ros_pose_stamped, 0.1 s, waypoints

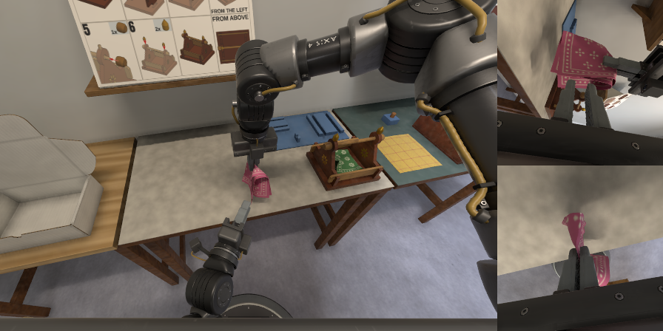R 501 -13 151, 0 0 -100, 19 -98 0, 3. L 389 8 105, 94 -34 -9, 8 -3 100, 15. Base. Head 0 50. Camera 127 1 598, 64 0 -77, 0 -100 0
right_pose: {position: {x: 0.5009, y: -0.0126, z: 0.1509}, orientation: {x: 0.995, y: 0.097, z: 0.001, w: 0.001}}
right_gripper: {position: 0.0026}
left_pose: {position: {x: 0.3890, y: 0.0084, z: 0.1052}, orientation: {x: 0.603, y: 0.425, z: 0.387, w: 0.554}}
left_gripper: {position: 0.0155}
base: {forward: 0.0000, left: 0.0000, turn_left: 0.000}
head: {pan: 0.001, tilt: 0.873}

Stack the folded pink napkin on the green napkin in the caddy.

right_pose: {position: {x: 0.5003, y: -0.0384, z: 0.1568}, orientation: {x: 0.999, y: 0.033, z: -0.001, w: 0.001}}
right_gripper: {position: 0.0000}
left_pose: {position: {x: 0.3891, y: 0.0083, z: 0.1051}, orientation: {x: 0.605, y: 0.425, z: 0.386, w: 0.551}}
head: {pan: -0.002, tilt: 0.873}
